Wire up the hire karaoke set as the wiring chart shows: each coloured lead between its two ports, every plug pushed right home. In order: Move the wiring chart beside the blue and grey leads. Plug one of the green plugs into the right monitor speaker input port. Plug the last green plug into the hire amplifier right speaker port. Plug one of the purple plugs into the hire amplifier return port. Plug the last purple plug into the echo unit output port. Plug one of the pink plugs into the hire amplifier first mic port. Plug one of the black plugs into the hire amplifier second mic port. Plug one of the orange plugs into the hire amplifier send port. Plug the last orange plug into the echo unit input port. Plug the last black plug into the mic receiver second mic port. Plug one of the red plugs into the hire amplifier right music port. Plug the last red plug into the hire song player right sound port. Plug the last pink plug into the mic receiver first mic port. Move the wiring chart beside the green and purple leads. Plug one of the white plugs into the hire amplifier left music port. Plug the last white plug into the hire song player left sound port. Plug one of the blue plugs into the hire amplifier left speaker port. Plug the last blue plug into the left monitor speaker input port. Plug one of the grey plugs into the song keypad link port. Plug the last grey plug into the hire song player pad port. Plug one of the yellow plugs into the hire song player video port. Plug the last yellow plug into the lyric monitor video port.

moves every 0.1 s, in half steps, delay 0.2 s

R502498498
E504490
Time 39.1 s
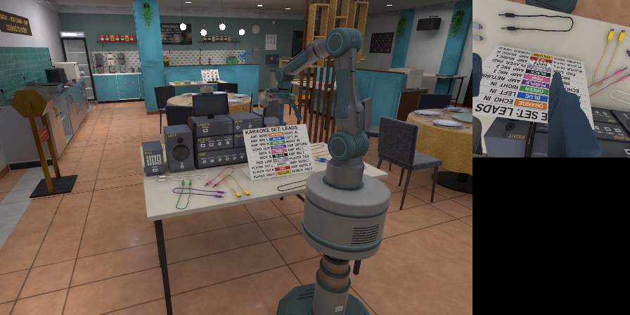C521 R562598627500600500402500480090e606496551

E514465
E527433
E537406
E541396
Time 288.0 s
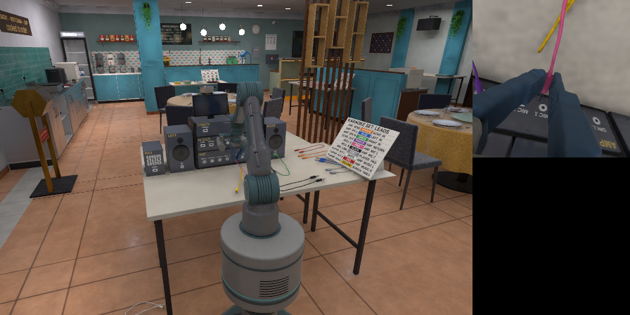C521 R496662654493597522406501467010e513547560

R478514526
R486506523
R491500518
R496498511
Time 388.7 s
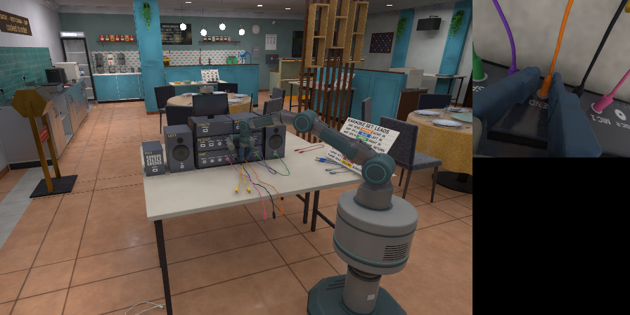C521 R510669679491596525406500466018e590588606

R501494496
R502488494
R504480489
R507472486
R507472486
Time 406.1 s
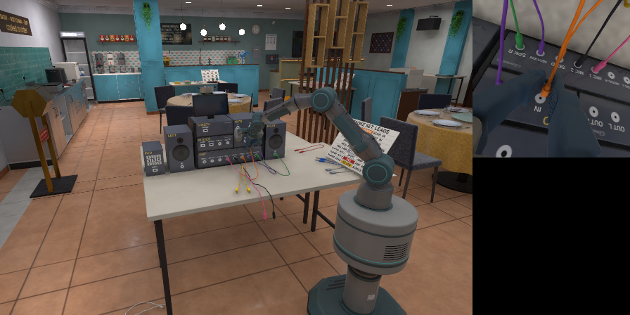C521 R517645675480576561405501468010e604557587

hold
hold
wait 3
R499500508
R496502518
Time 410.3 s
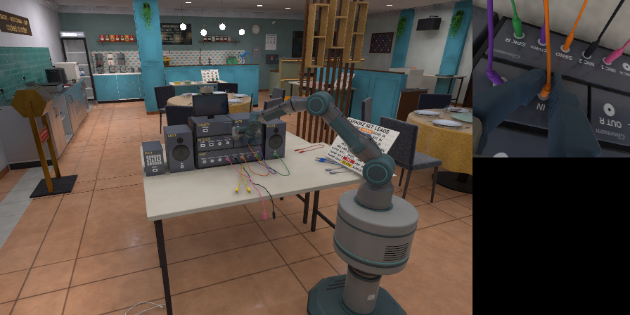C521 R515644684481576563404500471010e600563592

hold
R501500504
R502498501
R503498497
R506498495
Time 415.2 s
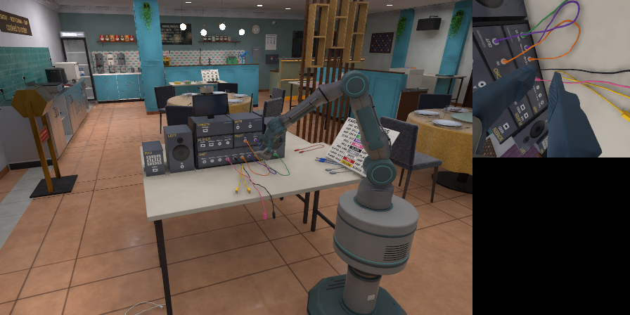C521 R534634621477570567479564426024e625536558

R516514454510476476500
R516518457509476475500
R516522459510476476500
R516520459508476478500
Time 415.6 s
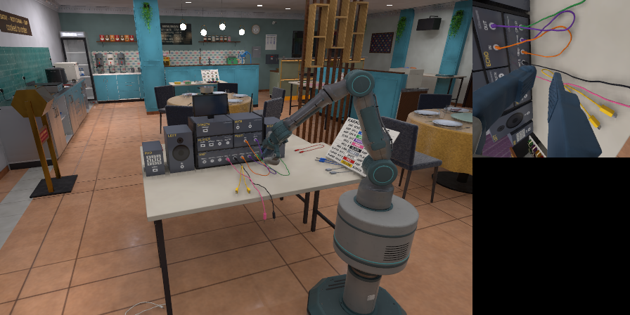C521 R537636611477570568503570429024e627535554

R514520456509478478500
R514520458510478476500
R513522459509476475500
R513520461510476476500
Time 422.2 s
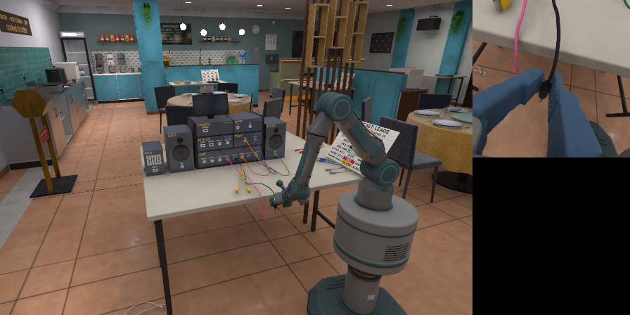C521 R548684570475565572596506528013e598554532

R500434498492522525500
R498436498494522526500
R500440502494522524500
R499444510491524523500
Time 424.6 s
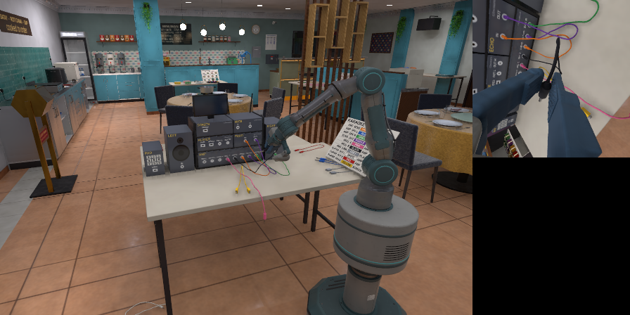C521 R542628606478570568521572434013e636532552

R499470538492524523500
R499478535491526520500
R497482534490526520500
R497488532488526518500
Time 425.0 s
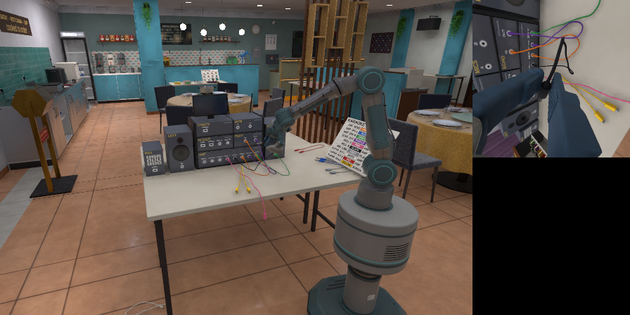C521 R541621615478571567497568427013e638532554

R499490532489526519500
R497490532490526519500
R495492532489526518500
R497490532488526518500
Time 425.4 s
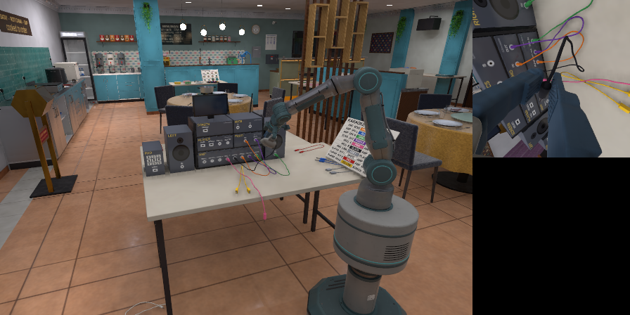C521 R540619622481573565474560424013e636533556

R497490534489526517500
R497488533488526518500
R497490533490528519500
R497492534488528518500
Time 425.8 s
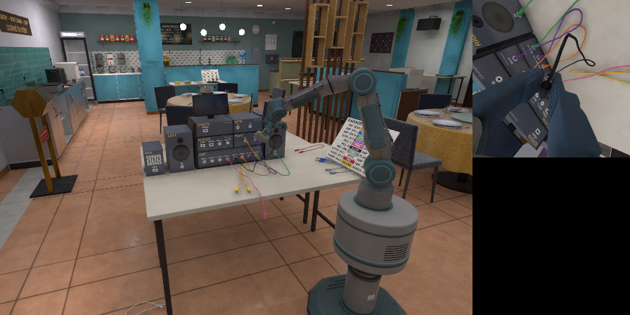C521 R538617629483577562452549427013e633534559

R493492534490526519500
R493490534489526518500
R493492533489526517500
R494492535490526518500
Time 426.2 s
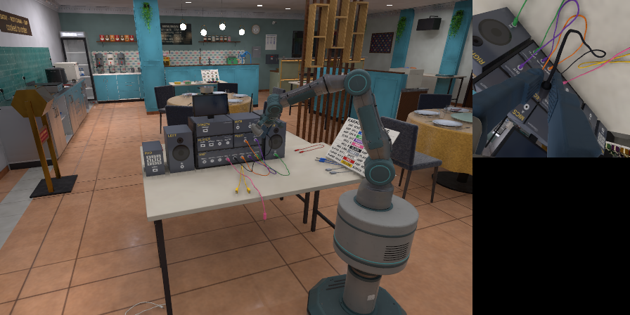C521 R537616637485580558432535435013e630535563

R496492534489526519500
R497488532488526519500
R495486531488526519500
R494490534489526517500
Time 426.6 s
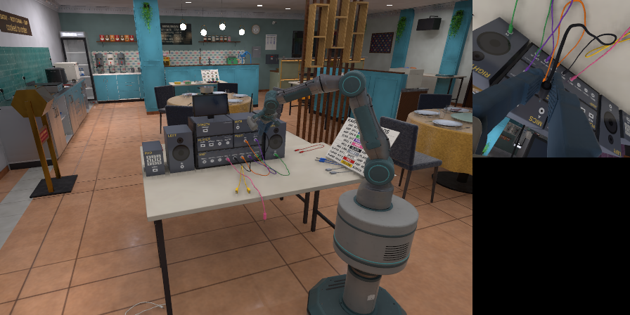C521 R535615644486583554417520448013e626537567

R490496537492522516500
R486502547493518512500
R484508554496512509500
R482516562499506504500
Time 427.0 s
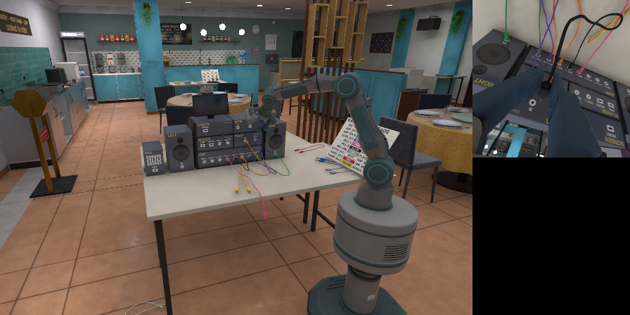C521 R533614652485585550407505463013e624539572

R481522563
R481522561
R482516551
R491506531
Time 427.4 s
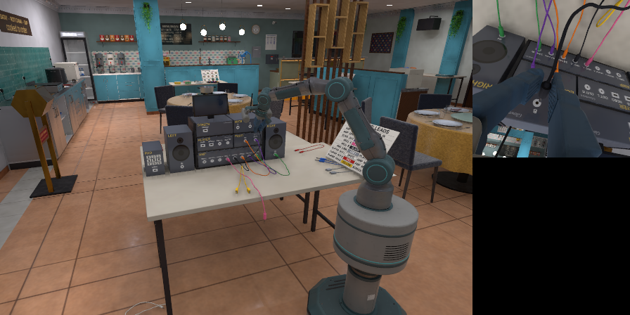C521 R529618665485586549405501468013e617545580

R499500510
hold
hold
hold
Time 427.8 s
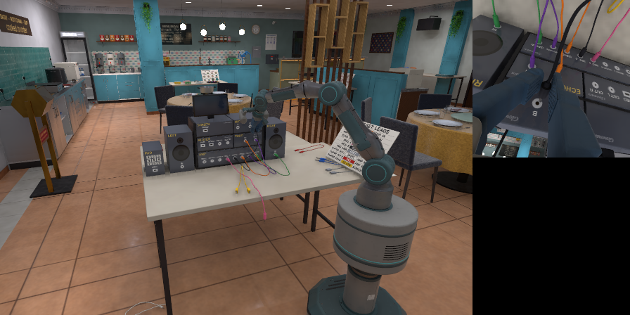C521 R526620672484586549405501468013e613550585

R499498508
R498500516
R499500515
R502498505
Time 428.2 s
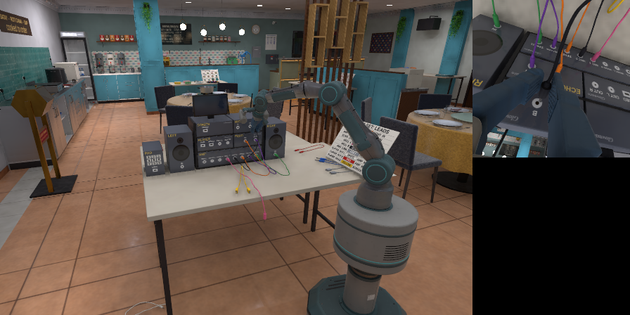C521 R526620673484586549405501468013e612550585

hold
hold
hold
R502496501499502502500
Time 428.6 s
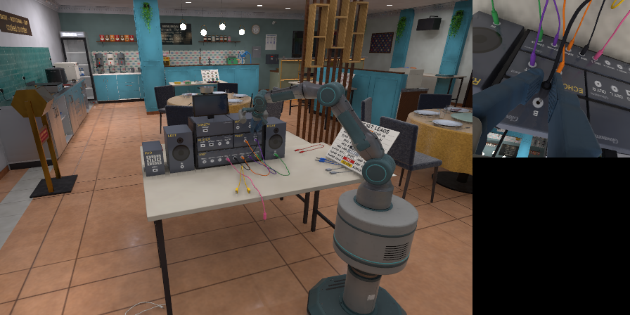C521 R526621675484586549405501468013e612551587

R503496503497502501500
R504496508498502499500
R503496509
R502496507500502500500
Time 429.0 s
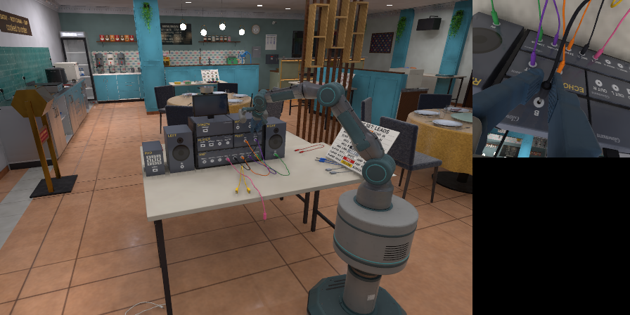C521 R526621675484586548405500469013e611551587

R501496504
R501496504
R500498506
R500498506
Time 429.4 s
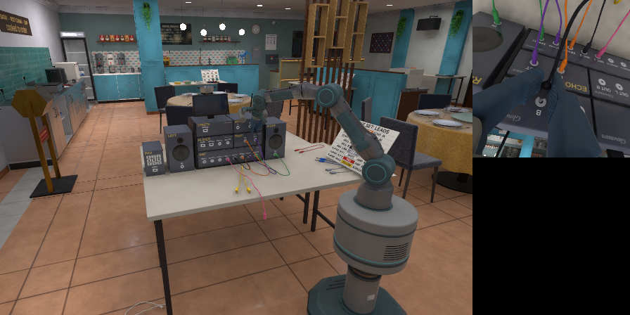C521 R526621677485586548405501470013e610553589

R499498508
R500496513
R500496513
R500496513
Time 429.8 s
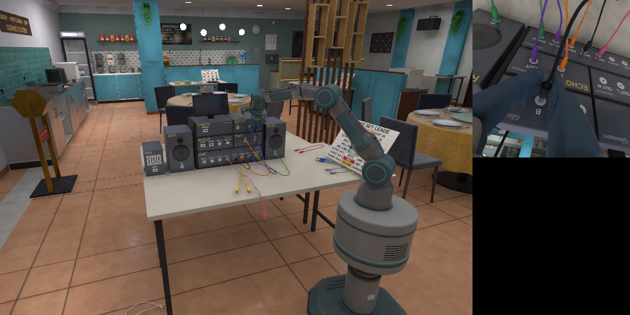C521 R525621679485586548405501469013e610554590

R499496515
R501496517
R501496515
R503496511
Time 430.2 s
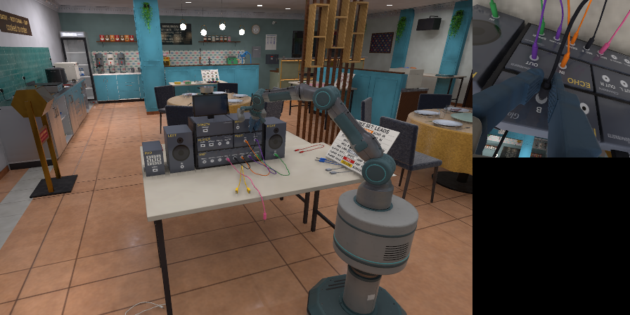C521 R524621681485586548405501469013e608556592

hold
R504498508
hold
hold
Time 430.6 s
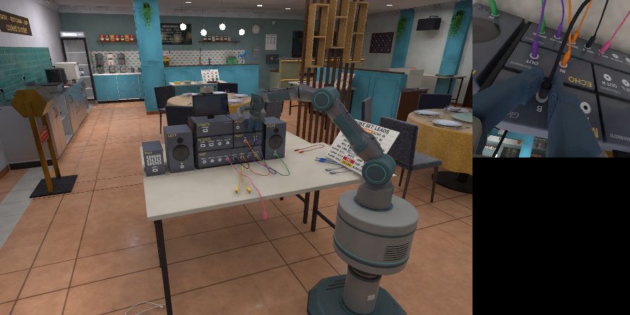C521 R523621682485586548405501469013e608557593

hold
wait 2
R504496508
R503496509
R503496511
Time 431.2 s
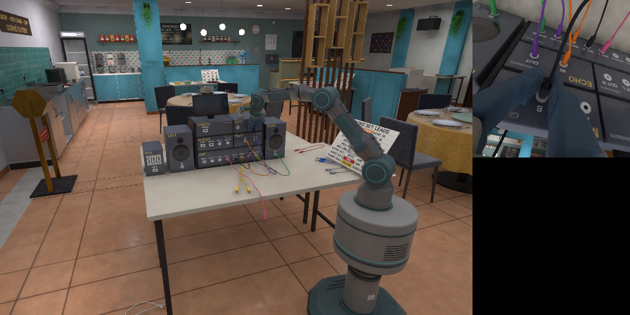C521 R523621683485586548405501469013e608557593

R502498513
R502498513
R502496513
R503496511
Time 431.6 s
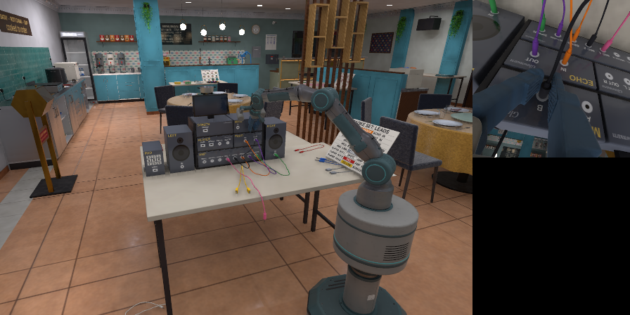C521 R523621684485586548405501469013e607558594

R503496511
hold
hold
hold
R504496508
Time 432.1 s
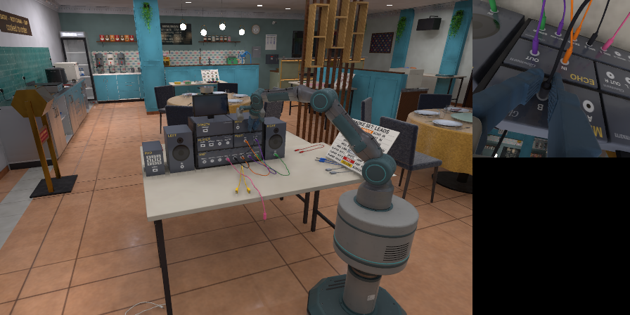C521 R523621684485586548405501470013e606559594

R503496503
R506496502
R507496498
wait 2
R507496498500502500514
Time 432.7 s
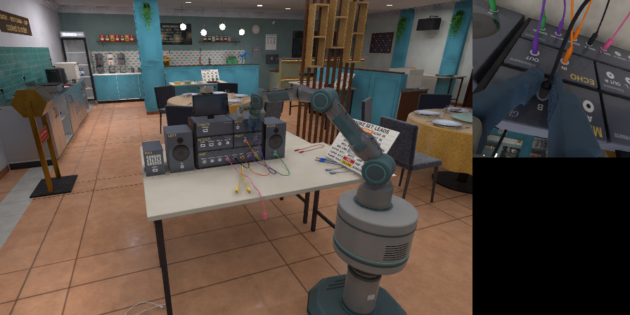C521 R523621685485586548405501469013e607558594

R507496498500502500508
hold
hold
hold
hold
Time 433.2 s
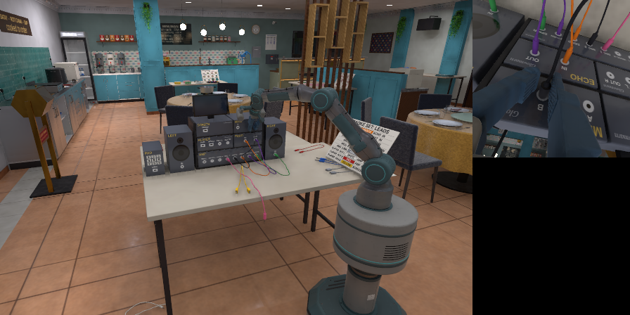C521 R523621684485586548405501469021e607558594

hold
R505496497
hold
R504492495
R504486489
R508476482
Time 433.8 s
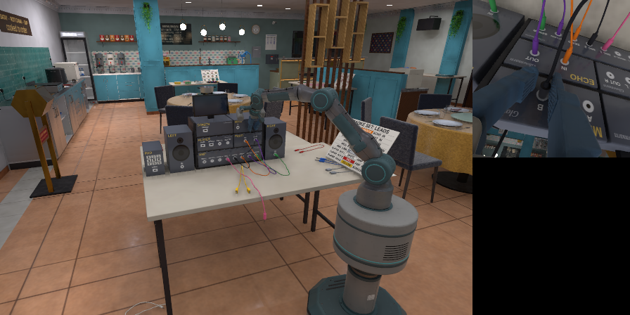C521 R523621684485586548405501470021e607558594

R510472476
R508478482
hold
hold
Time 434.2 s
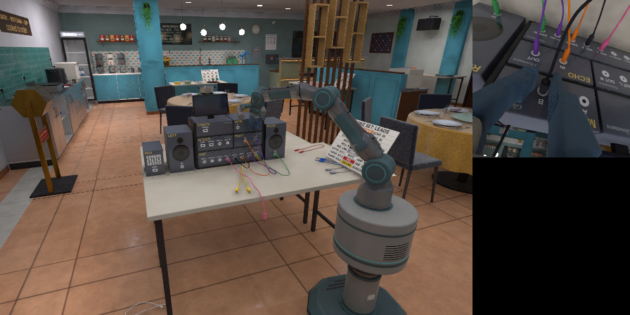C521 R524617681485586548405500470021e608556591

hold
R506480487
R512462475
R524448464500496500500
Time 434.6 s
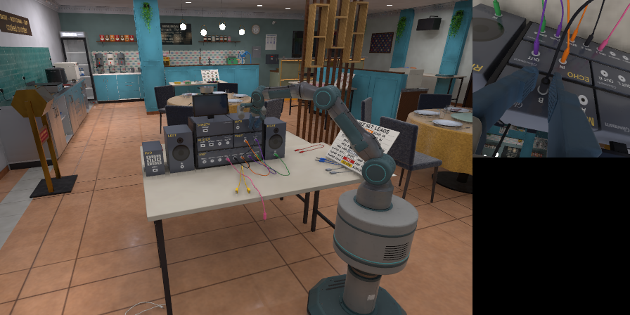C521 R524616680485586548405501470021e609555591

R536448459496492499500
R555454457492484499500
R566464458488480498500
R574470460486476497500
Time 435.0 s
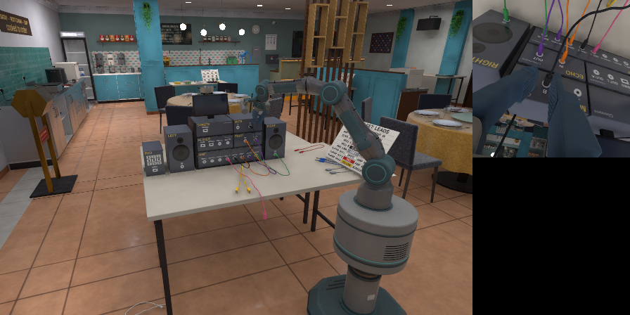C521 R529607673484587546406501466021e614549586

R575476463486472496500
R580480463486472497500
R584482464486472497500
R582490473486470496500
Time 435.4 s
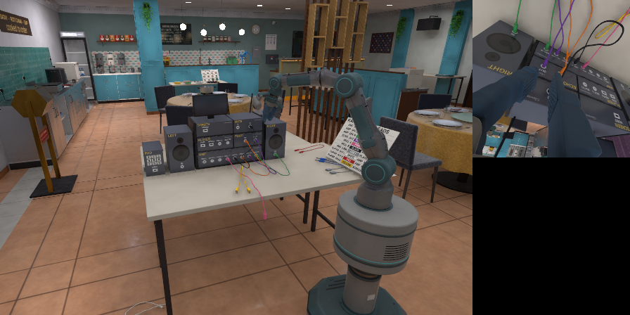C521 R544601665477591535414498449021e628540580

R579498486486470495500
R574508501488470496500
R572516508490468497500
R571518509490466496500
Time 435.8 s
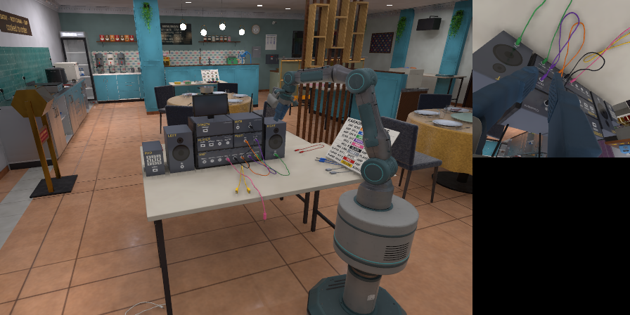C521 R561600661473594521427495432021e639535575

R573518507492468497493
R572518507490468498500
R570516509490468497500
R572518513491468497500
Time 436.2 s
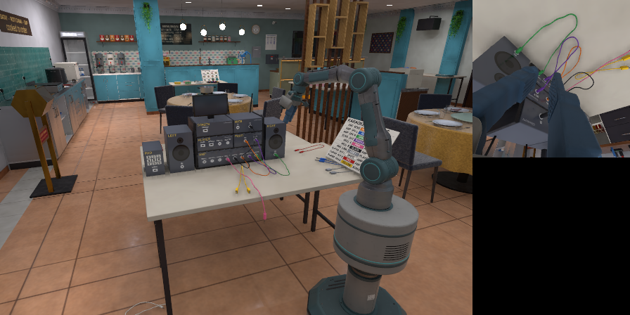C521 R575604663471595509445491417021e644534577

R574520513491468496500
R574522515492468498500
R571522515492466497500
R569522515492466497500
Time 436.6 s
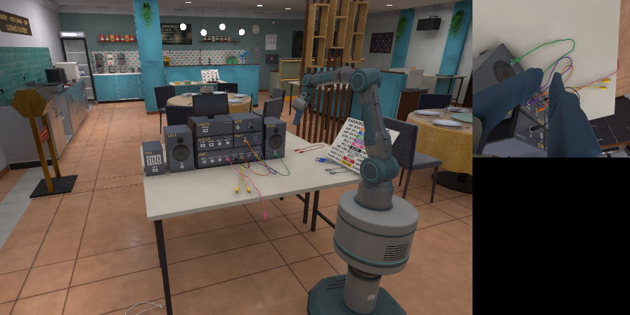C521 R590609666472596495466485407014e647536582

R567526517492468496500
R565534526492468494500
R562540531494468493500
R558546535495470495500
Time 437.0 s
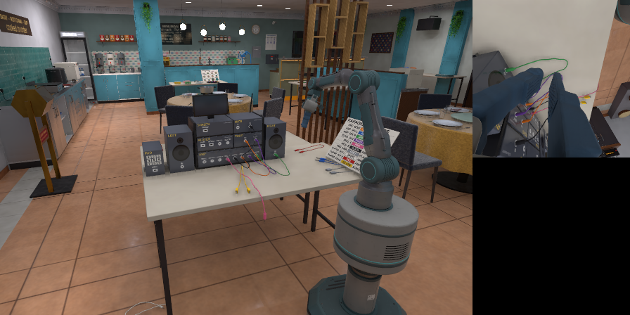C521 R605614670476596483489480403014e649538590

R554548538495470494500
R552552543496468494500
R550556546496468494500
R553556547498468494500
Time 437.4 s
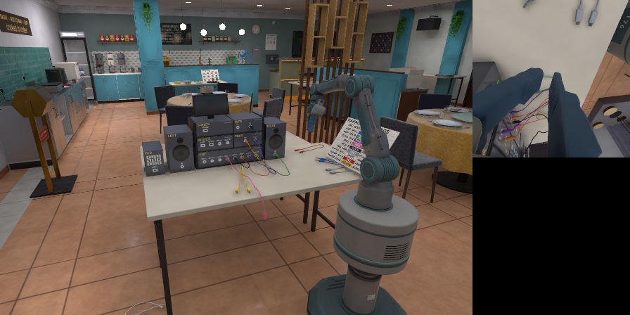C521 R616625678484595475511476404014e649545602

R555556546497470494500
R548556549497472495500
R540560552497476495500
R530564556499480496500
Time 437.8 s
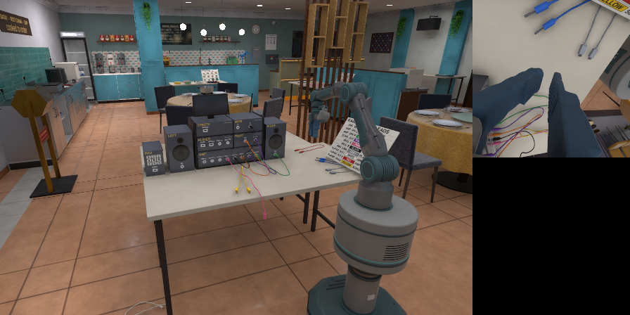C521 R628637689494595469532472409014e649554615

R522566557499484496500
R516560550499488496500
R510550540500492496500
R508536529501494498500
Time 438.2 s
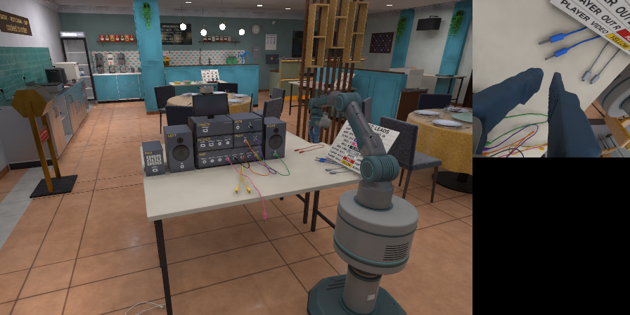C521 R633651701501594466543469415014e649569629

R505524519501494498500
R503510508
hold
hold
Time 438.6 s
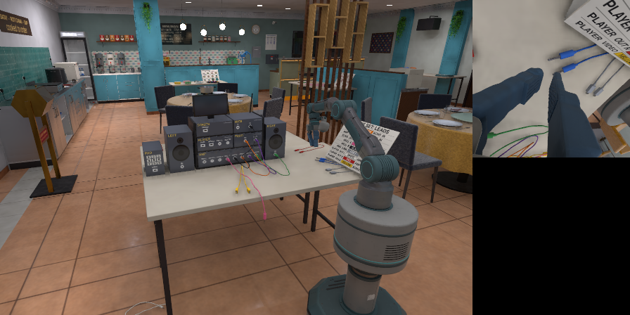C521 R635658707505594466547468418014e648580636

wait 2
R499500497
hold
R499498497
hold
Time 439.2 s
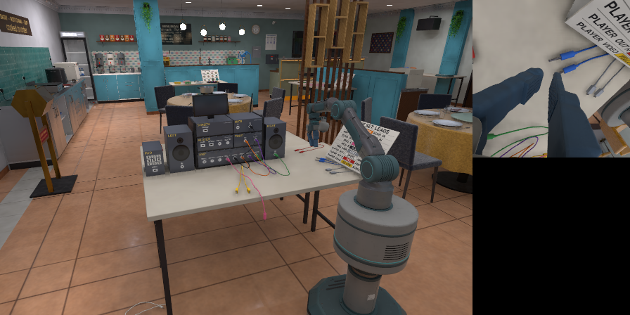C521 R635658707505594466547468418014e648580636

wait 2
B504501500
B516506500
B530511500
B540515500
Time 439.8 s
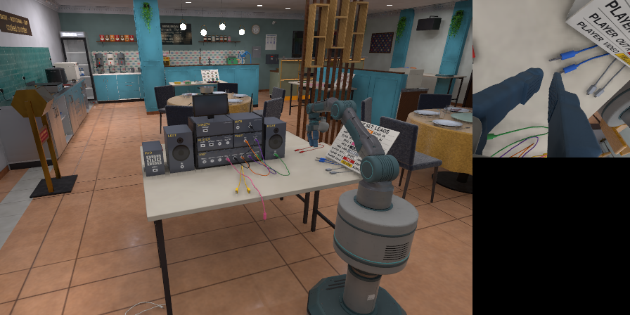C521 R635658707505594466547468418014e647580637

B542516500
B534513500
B519507500
hold
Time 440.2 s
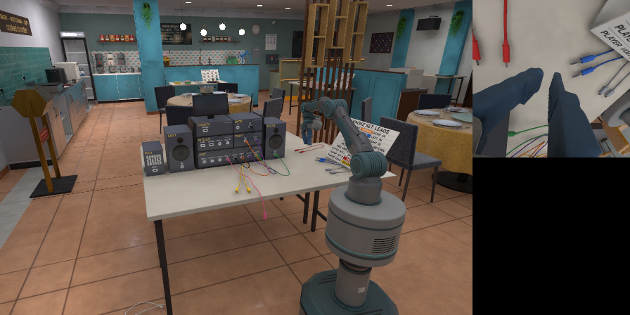C521 R626659721505594466547468418014e639581650

hold
hold
hold
hold
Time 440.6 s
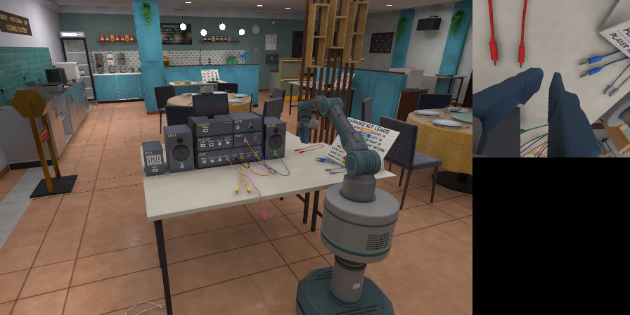C521 R624658725505594466547468418014e636579654

hold
R498508504
R497518512500498500500
R495528520498496499500
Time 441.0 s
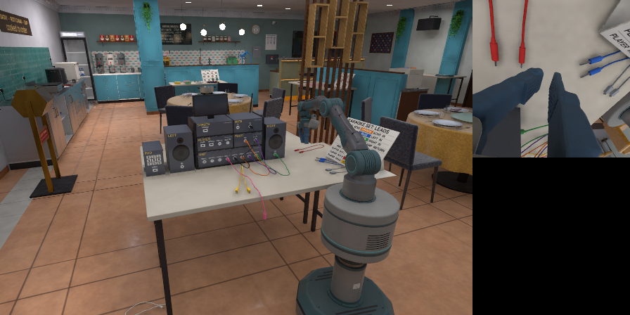C521 R623658725505594466547468418014e636580654

R494530524498494499500
R492534523
R492534523501496498500
R492530521501496498500
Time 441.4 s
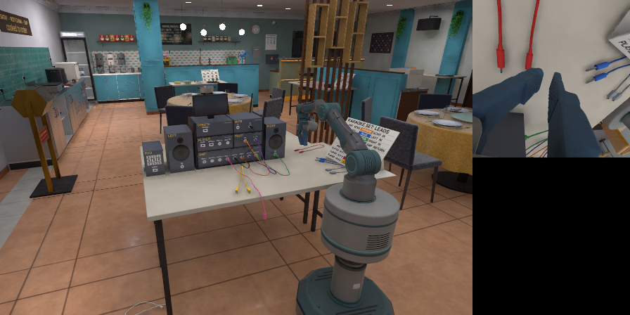C521 R623664729506594465549467419014e635589659

R493528519498496499500
R496522513500496500500
R499516506
R501504498
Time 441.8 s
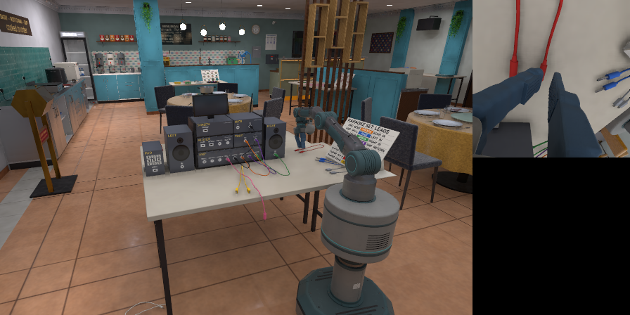C521 R621670734508593465551466421014e633604664

R502502496500500500500
R500498496
hold
hold
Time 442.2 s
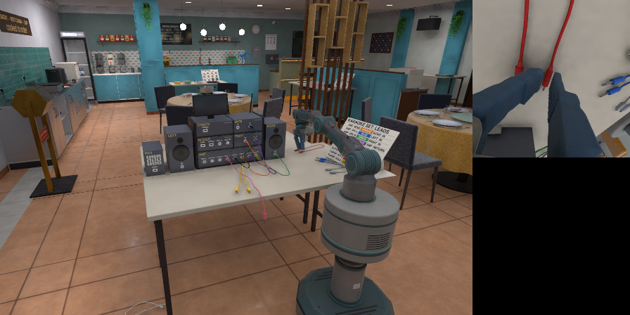C521 R620673736508593465552466421014e633609665

hold
R505506491
R506514488500500500496
R508518488
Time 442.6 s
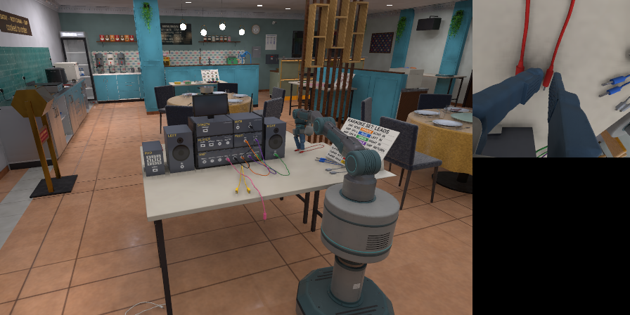C521 R620673736508593465552466421014e633610665

R506516488
R505512491500502500500
R503504495
hold
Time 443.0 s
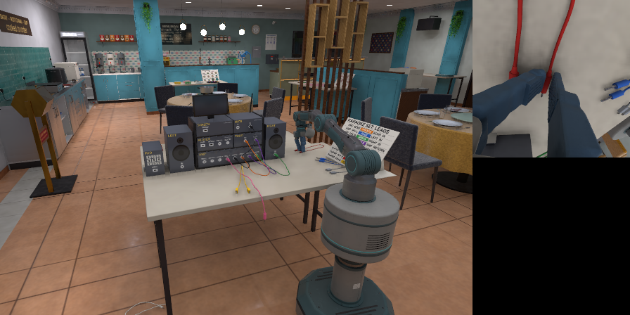C521 R622677734508593465551466421010e634605664

R499498497
R499498497
hold
hold
